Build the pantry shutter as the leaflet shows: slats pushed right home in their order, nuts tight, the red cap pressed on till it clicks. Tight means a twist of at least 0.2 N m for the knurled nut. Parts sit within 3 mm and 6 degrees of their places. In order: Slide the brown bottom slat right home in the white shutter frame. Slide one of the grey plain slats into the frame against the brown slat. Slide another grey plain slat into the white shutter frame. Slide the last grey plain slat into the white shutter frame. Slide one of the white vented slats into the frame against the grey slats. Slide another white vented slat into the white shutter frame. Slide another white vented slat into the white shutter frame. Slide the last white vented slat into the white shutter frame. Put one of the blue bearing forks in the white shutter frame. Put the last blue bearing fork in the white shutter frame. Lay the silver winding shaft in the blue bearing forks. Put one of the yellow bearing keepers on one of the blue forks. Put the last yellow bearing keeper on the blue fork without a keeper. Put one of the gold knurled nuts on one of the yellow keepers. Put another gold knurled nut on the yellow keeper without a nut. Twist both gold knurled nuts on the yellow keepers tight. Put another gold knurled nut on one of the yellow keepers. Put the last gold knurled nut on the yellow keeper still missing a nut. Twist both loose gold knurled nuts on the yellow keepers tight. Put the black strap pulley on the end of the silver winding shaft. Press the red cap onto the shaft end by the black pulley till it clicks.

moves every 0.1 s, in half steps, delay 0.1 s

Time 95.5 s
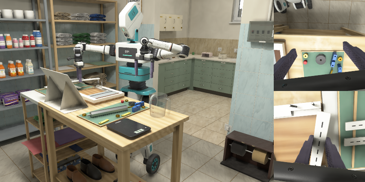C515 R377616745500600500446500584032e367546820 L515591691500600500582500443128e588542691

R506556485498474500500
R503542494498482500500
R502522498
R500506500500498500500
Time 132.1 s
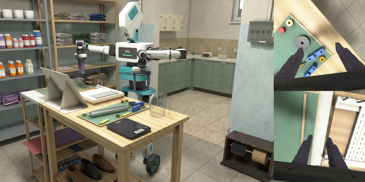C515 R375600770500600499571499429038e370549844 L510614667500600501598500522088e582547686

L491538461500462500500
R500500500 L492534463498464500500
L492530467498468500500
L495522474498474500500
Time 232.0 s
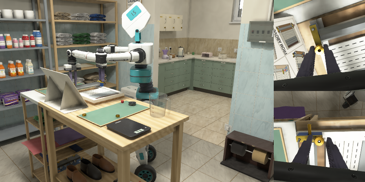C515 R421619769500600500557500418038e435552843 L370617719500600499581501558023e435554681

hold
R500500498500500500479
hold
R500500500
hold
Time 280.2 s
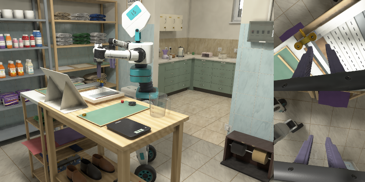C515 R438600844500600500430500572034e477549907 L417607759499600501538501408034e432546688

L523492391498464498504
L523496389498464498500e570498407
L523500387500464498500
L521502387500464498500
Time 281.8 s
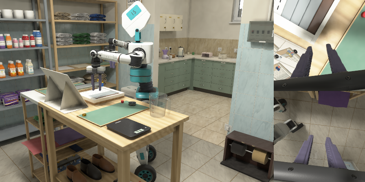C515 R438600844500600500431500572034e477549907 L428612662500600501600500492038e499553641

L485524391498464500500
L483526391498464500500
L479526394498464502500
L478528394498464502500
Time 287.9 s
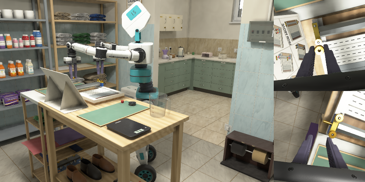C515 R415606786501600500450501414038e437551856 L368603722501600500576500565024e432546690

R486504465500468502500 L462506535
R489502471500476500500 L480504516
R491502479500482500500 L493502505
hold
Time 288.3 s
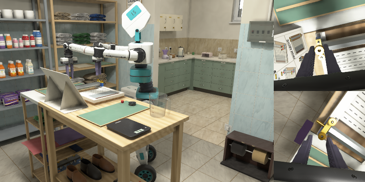C515 R412606780501600500470501405038e436551849 L361604729500600500576500566024e429546698

hold
R500498500
hold
R500502500 L500502498
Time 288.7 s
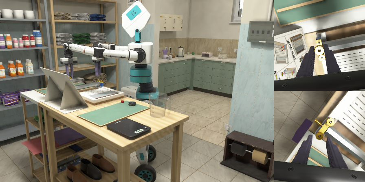C515 R412606779500600500472500404038e436550849 L361604729500600500576501565024e429546698

R498512500 L500514498
R498526500 L498528498
R498540500 L498544498
R498548500498500502500 L498552498
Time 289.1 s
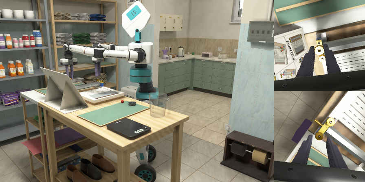C515 R411609779501600500472500404038e436552849 L361607729500600500576501565024e429548698

R500544500 L500544500e499514494
R500532500 L500530500
R502516500 L502514500
hold
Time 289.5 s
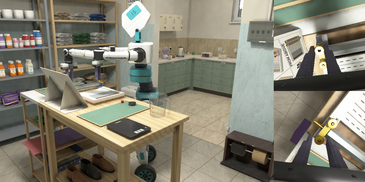C515 R411618779500600500472500404038e436556850 L360616728500600499576501565024e429551697

hold
R498498500500500500479 L500498500
R498500500
hold
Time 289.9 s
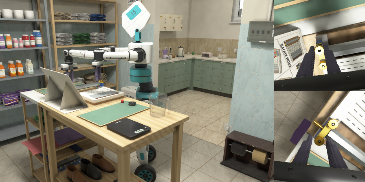C515 R411619779500600500472500404038e436557850 L361617728500600500576500565024e429552697

hold
hold
hold
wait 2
R500500498500518500490 L500506500
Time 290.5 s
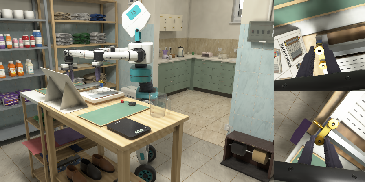C515 R411619779500600500472500404025e436557850 L361617728500600500576501565024e429551697

R500500498500542500500 L498512500
R500500498500572500500 L498510500
R500500498500596500500 L500504500500502500500
R500500498500608500500 L500502500500518500500
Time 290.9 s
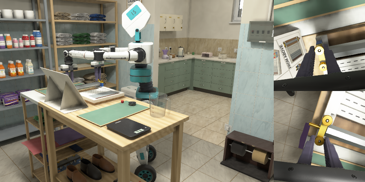C515 R411619779500600500436500423025e436557850 L360619728500600500576501565024e429552697

R500500498498610500500 L500502500500540500500
R500500498498610500500 L500502500500572500500
R500500498500610500500 L500502500500596500500
R500500498500610500500 L500502500500606500500e498500500
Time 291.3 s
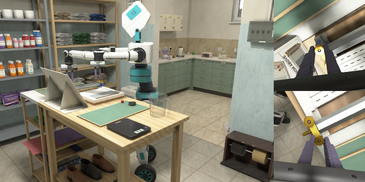C515 R411619779500600500400500494025e436557850 L360619728499600500595501530024e429553697

R498500498498610500500 L500502500500608500500
R498500498498610502500 L500502500500610500500
R498500500500608500500 L500502500500610498500e500498502
R498500500500608500500 L500502500500608498500
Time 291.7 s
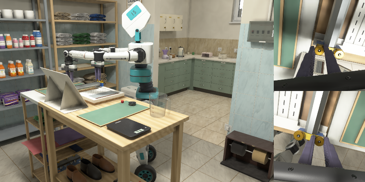C515 R411619779500600500428500569024e436558849 L360619728499600500587501451024e429553696

R500500500500610500500 L500502500500608500500
R500500500500610500500 L500502500500610500500
R500500500502608500500 L500502500500610500500e502496500
R500500500500608500500 L500502500500608500500
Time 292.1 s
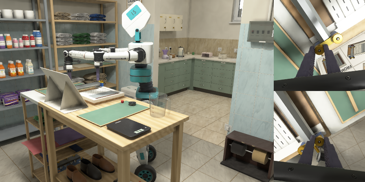C515 R411619779500600500512500599024e436559849 L360619729500600501513501401024e429553697

R500500500500610500500 L500502500498608500500
R500500500500610500500 L500502500498608500500
R500500500500608500500 L500502500500610500500e500498500
R500500500500608498500 L500502500500610500500
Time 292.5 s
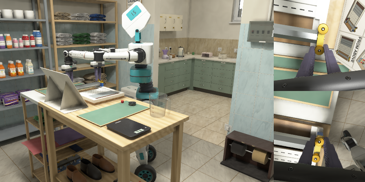C515 R411619779500600500581500558024e436560849 L360619728500600500436500423023e429553697

R500500498500604500514 L500502500500608500500
R500500498500578500508 L500502500500608500500
R500500498500550500500 L500502500500610500500e498500502
R500500498500524498500 L500502500500610500500
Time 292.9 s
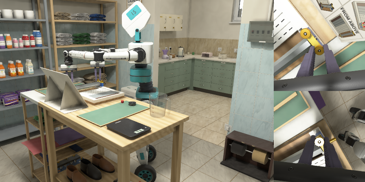C515 R411619779500600500600500502024e436561849 L360619728500600500400500495023e429553697

L500502500500608500500
R498500500500500500500 L500502500500608500500e498496500
L500502500500610500500
R500500502 L500502500500610500500
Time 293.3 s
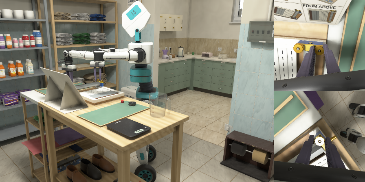C515 R411619779500600500600500499032e436561849 L360619728500600500421500562023e429553697

L502502500500608500500
L502502500500608500500
L502502500500604500514e500496498
L502502500500580500508
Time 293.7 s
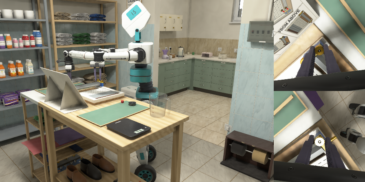C515 R411619779500600500600500500032e436561849 L360619728500600500501500600023e429553697

L502502500498550500500
L500500500500524500500
hold
L500500500500500500500
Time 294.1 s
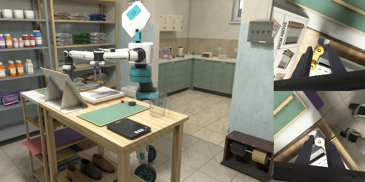C515 R411619779500600500600500500032e436561849 L361619728500600500524500597033e429553697

hold
hold
hold
R500500500500480500500 L498500500500480500500
R500500500500458500500 L498500500500456500500
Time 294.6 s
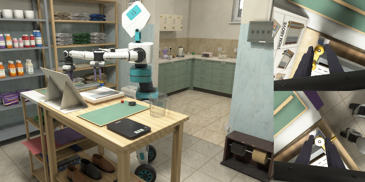C515 R411619779500600500600500500032e436561849 L361619729500600500524500597031e429553697

R500500500500428500500 L500500500500428500500
R500500500500404500500 L500500500500406500500
R500500500500394500500 L500500500500396500500e500494500
R500500500500392500500 L500498500500394500500
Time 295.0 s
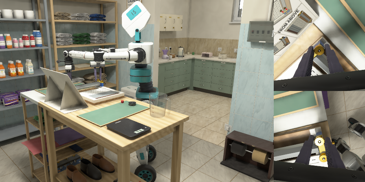C515 R411619779500600500587500549032e436560849 L360619728500600500474500596031e429554697

R500500500500392500500 L500498500500394500500
R500500500500390500500 L502500500500394500500
R500500500500390500500 L500500500500394500500
R500500500500392500500 L500500500500394500500e500498500
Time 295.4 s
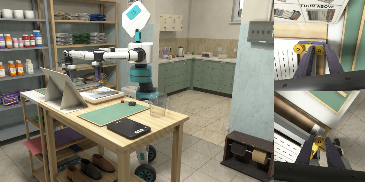C515 R411619779500600501524499597032e436559849 L361619729500600500412500548031e429553697

R500500500500392500500 L500500500500394500500
R500500500498390500500 L500500500500394500500
R500500500498390500500 L500500500500394500500e500496500
R500500500500392500500 L500500500500394500500
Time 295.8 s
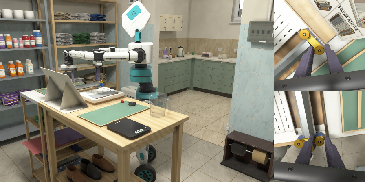C515 R411619779500600500436500577032e436558849 L361619729500600500408500461031e429553697

R500500500500392500500 L500498500500394500500
R500500500500392500500 L502500500500394500500
R500500500500392500500 L500500500500394500500e500496498
R500500500500390500500 L500500500500394500500
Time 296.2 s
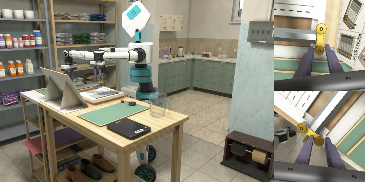C515 R411619779500600500401500516032e436557850 L361619729500600500455500411031e429553697

R500500500500390500500 L500500500500392500500
R500500500500392500500 L500500500502392500500
R498500500500392500500 L500500500502394500500e502496498
R498500500500392500500 L500500500500394500500
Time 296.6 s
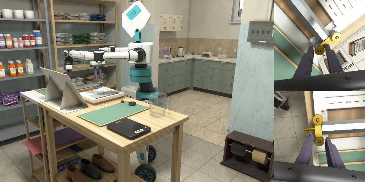C515 R411619779500600500428500431032e436556850 L360619729500600501543501410031e429553696

R500498500500392500500 L500498500500394500500
R502498500500390500500 L500498500500394500500
R502502500500390500500 L500502498500394500500
R500502500500392500500 L500500500500394500500e500496500
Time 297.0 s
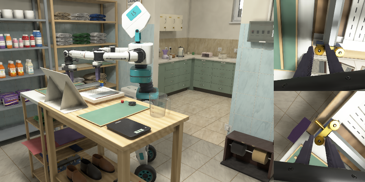C515 R411619779500600499502499400032e436556850 L361619728500600500595500468031e429553697

R500500500500392500500 L500500500500394500500
R500500500500396502486 L500500502500398502486
R500502500500422502500 L500502500500422500500
R500500500500454500500 L500500498500456500500
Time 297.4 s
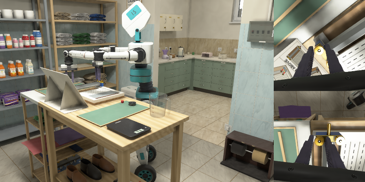C515 R411619779500600499566499425032e436555850 L361619729500600499593500536031e429553697

R500500500500496500500 L500500500500496500500
R500500500500534500500 L500500502500534500500e500494498
R500500500500570500500 L500500502500570500500
R500500500500596500490 L500500502500594500500
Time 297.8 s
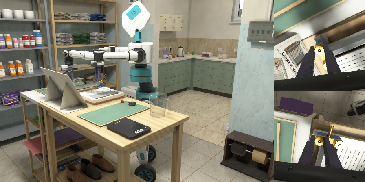C515 R411619779500600499572500431024e436555850 L360619728500600499590500543024e429553697

R500500500500608500500 L500500500500604500490
R500500500500610500500 L500500500500606500500e500498498
R500500500500608500500 L500500500500606500500
R500500500500608500500 L500500500500608500500
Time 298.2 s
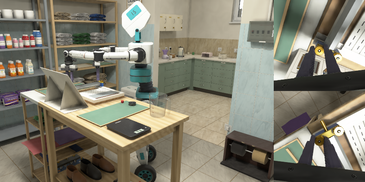C515 R411619779500600500503500400024e436556850 L360619729499600500595501470023e429553696

R500500500500610500500 L500500500500608500500
R500500498500610500500 L500500500500606500500e498498502
R500500498498610500500 L500500500500606500500
R500500498498608500500 L500500500500606500500
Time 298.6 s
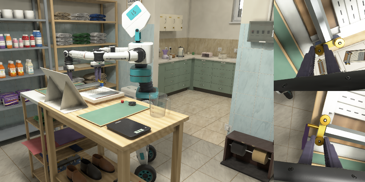C515 R411619779500600500429500430024e436556849 L360619729499600501544501410023e429553696

R500500498498608500500 L500500500500606500500e496496502
R500500498498610500500 L500500500500606500500
R498500498500610500500 L500500500500606500500
R498500498500610500500 L500500500498606500500
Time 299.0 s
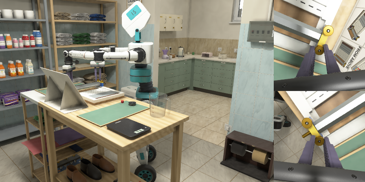C515 R411619779500600500401500515023e436557849 L360619728500600501457501410023e429553697

R498500498498608500500 L500500500498608500500
R498500498498608502500 L500500502500608500500e500494502
R498500498500610502500 L500500502500606500500
R498500498500610500500 L500500502500606500500
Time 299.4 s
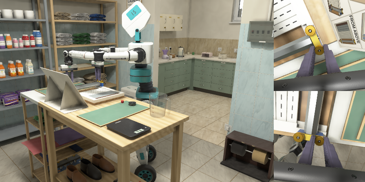C515 R412619779500600500436500577023e436557849 L360619728500600500408500460023e429553697

R498500498500610500500 L500500502500606500500
R498500498500610502500 L500500502500606500500
R498500500500608502500 L502500502500608500500e500494498
R498500500500608500500e502512498 L502500502500608500500
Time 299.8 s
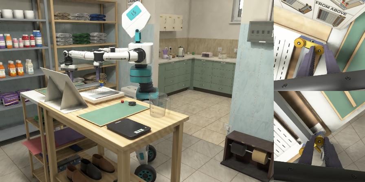C515 R412619779500600500513500599023e436558849 L360619728500600500407500537023e429553697

R498500500500610500500 L502500500500606500500
R498500500500610500500 L502500500500606498500
R498500500500610500500 L502500500500606498500
R498500500500604500514 L502500500500602500514
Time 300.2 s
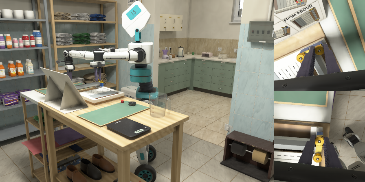C515 R412619779501600500582499558023e436560849 L360619728500600500463500593023e429553697

R498500500500578500508 L502500500500578500508e500496498
R498500500500550500500 L502500500500548500500
R498500500500524500500 L502500500500524500500
hold
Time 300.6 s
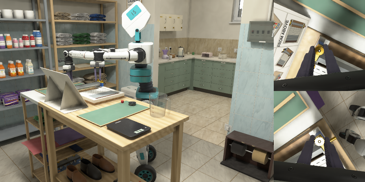C515 R411619779500600499600500501032e436561849 L360619729500600500521500598023e429553697

hold
hold
hold
hold
R500498500500482500500 L500500500500480500500
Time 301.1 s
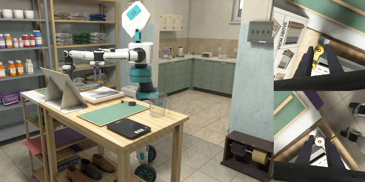C515 R411619779500600500600500499031e436561849 L361619728500600500524500597031e429553697

R500498500500458500500 L500500500500456500500
R500500500500428500500 L500500500500430500500
R500500500500404500500 L500500500500406500500
R500500502500394502500 L500500500500396500500e496496504
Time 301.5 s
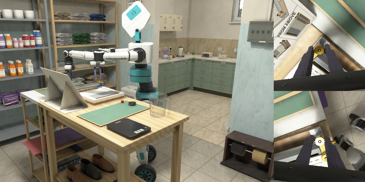C515 R411619779501600500592499538031e436561849 L361619728500600500484500599031e429553697

R500500502500390502500 L500500500500394500500
R500500500500390500500 L500498500500394500500
R500500500500392500500 L500500500500394500500
R500500500500392500500 L500500500500394500500e496496502
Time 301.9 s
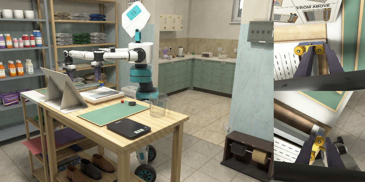C515 R411619779500600500535500594031e436559849 L361619729500600500418500557031e429553697

R500500500500390500500 L500500500500394500500
R500500500500390500500 L500500500500394500500
R500500500500392500500 L500502500500394500500
R500500500500392500500 L500500500500392500500e500498500
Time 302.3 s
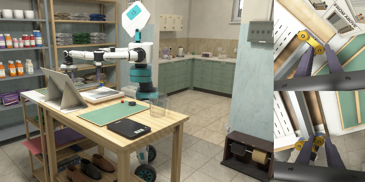C515 R411619779500600501446500584031e436558849 L360619728500600500404500471031e429553697

R500500500500390500500 L500500502500394500500
R500500500500390500500 L500498500500394500500
R500500500500392500500 L500500500502394500500e500496498
R500500500500392500500 L500500498500394500500
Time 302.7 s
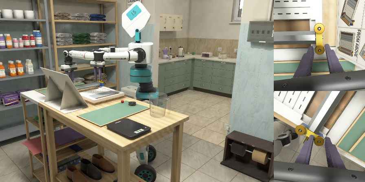C515 R411619779500600501404500527031e436557849 L360619729500600500446500416031e429553697

R500498500500390500500 L500500500500394500500
R500500500500390500500 L500500502500394500500
R500500500500392500500 L500500500500394500500e500498498
R500500500500392500500 L500500500500394500500
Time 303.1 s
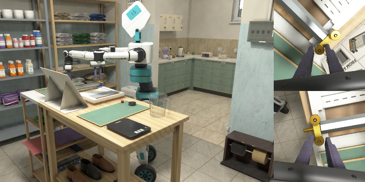C515 R411619779499600500421500439031e436556850 L360619729500600500533500406031e429553697

R500500500500390500500 L500500498500394500500
R500500500500390500500 L500500500502394500500
R500500500500392500500 L500500500500392500500e502496496
R500500500500392500500 L500500500500392500500
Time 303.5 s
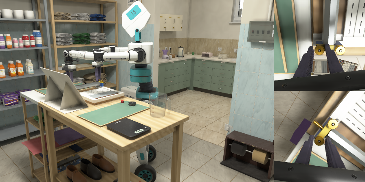C515 R411619779500600499481499402031e436556850 L360619729500600500586500450031e429553697

R500500500500392500500 L500498500500394500500
R500500500502392500500 L500500500500394500500
R500500500502396500486 L500500500500400502486e502496496
R500500500500420500500 L500502500500424502500
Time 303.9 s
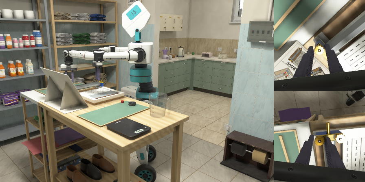C515 R411619779500600500558500419031e436555850 L360619729500600500596500527031e429553697

R500498500500454500500 L500500500500454500500
R500498500500496500500 L500498500500496500500
R500498500500534500500 L500498500500534500500
R500498500500570500500 L500498500500570500500
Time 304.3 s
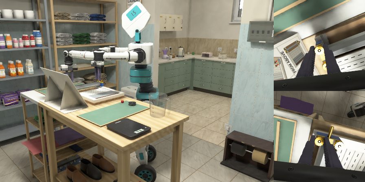C515 R411619779501600500575499434024e436556850 L360619728500600500588501547023e429553697

R500498500500596500490 L500498500500594500500
R500498500500608500500 L500498500500604500490e500494498
R500498500500610500500 L500498502500606500500
R500498500500610500500 L500498502500606500500
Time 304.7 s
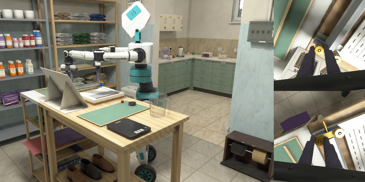C515 R411619779500600500513500401023e436556850 L360619728499600500598501479023e429553696

R500498500500608500500 L500498502500606500500
R500498500500608500500 L500498502500608500500
R500498498500610500500 L500498500500608500500e498494502
R500498498500610500500 L502498500500606500500
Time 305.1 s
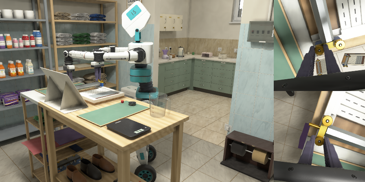C515 R411619779500600500436500423023e436556850 L360619728499600500553501415023e429553696

R500498498500608500500 L502498500500606500500
R500498498500608500500 L502498502500606500500
R498498498500610500500e502508498 L502498502500606500500
R498498498500610500500 L502498500500606500500
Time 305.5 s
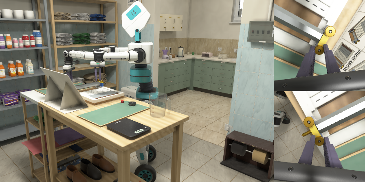C515 R411619779500600500400500495023e436556850 L360619729500600501476501403023e429553696

R498498498500610500500 L502498500498608500500e496494504
R498498498500610500500 L502498500498608500500
R498498498500610502500 L502498500500606500500
R498498498500608502500 L502498500500606500500
